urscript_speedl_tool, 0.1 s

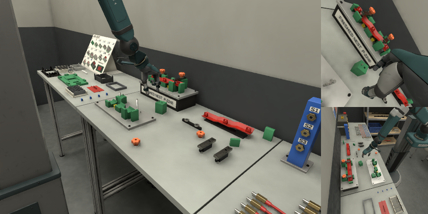R -26 322 883, 13 98 -11, 65 0 76, 34, tips 15 13 124, 15 81 125, 6 43 74. Base. Camera 445, 1 42 91, 100 -3 0

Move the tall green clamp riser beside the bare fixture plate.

speedl(in_tool([0.000, 0.174, 0.074, -0.05, -0.21, -0.35]), a=5)
rq_move(160)
set_thumb([0.000, 0.000, 0.000])
set_index([0.000, 0.000, 0.000])
set_middle([0.000, 0.000, 0.000])
set_base([0.000, 0.000, 0.00])
